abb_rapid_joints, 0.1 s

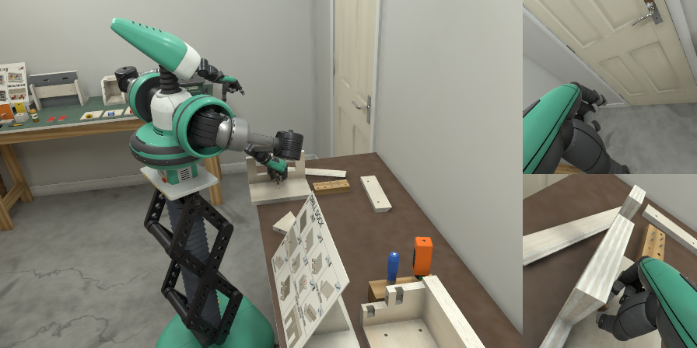R joints 67 18 -106 97 -153 82 -53, 427 9 46, 6 15 -99, 88 -48 -2, 9, tips 15 30 125, 15 63 126, 7 44 74, -10 40 66, -22 39 59. L joints 61 95 -56 128 62 -57 49, 448 355 338, 17 1 -98, -98 -9 -17, 71, tips 15 12 123, 15 -104 124, 7 -44 74, -10 -40 66, -21 -39 59. Torso joints 397. Base. Camera -518 -1338 971, 47 74 -48, 82 -57 -8
T_ROB_R: MoveAbsJ [66.8,18.4,-106.1,96.9,-152.9,81.9,-53.1], vmax, fine, tool0;
T_ROB_R: g_MoveTo 8.7;
T_ROB_R: Set_thumb [14.9,29.8,124.5];
T_ROB_R: Set_index [15.5,63.3,125.9];
T_ROB_R: Set_middle [6.6,43.7,73.7];
T_ROB_R: Set_ring [-10.2,40.4,65.7];
T_ROB_R: Set_little [-21.8,38.9,59.3];
T_ROB_L: MoveAbsJ [61.4,95.0,-56.2,127.8,61.6,-57.1,48.5], vmax, fine, tool0;
T_ROB_L: g_MoveTo 71.1;
T_ROB_L: Set_thumb [15.4,12.4,122.6];
T_ROB_L: Set_index [15.4,-103.8,124.4];
T_ROB_L: Set_middle [6.5,-43.6,73.8];
T_ROB_L: Set_ring [-10.0,-39.8,65.9];
T_ROB_L: Set_little [-21.3,-39.1,59.2];
Set_torso [397.2];
Set_base [0.0,0.0,0.0];

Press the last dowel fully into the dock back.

T_ROB_R: MoveAbsJ [67.7,19.0,-105.6,98.4,-152.1,82.8,-53.3], vmax, fine, tool0;
T_ROB_R: g_MoveTo 8.6;
T_ROB_R: Set_thumb [14.7,30.0,124.5];
T_ROB_R: Set_index [15.4,63.3,125.9];
T_ROB_R: Set_middle [6.5,43.9,73.0];
T_ROB_R: Set_ring [-10.3,40.4,65.5];
T_ROB_R: Set_little [-21.3,39.4,59.0];
T_ROB_L: g_MoveTo 70.9;
T_ROB_L: Set_thumb [15.3,12.4,122.6];
T_ROB_L: Set_index [15.4,-105.5,123.6];
T_ROB_L: Set_middle [6.6,-44.0,73.1];
T_ROB_L: Set_ring [-10.1,-39.9,65.5];
T_ROB_L: Set_little [-21.0,-39.1,59.1];
Set_base [0.0,-0.2,0.0];
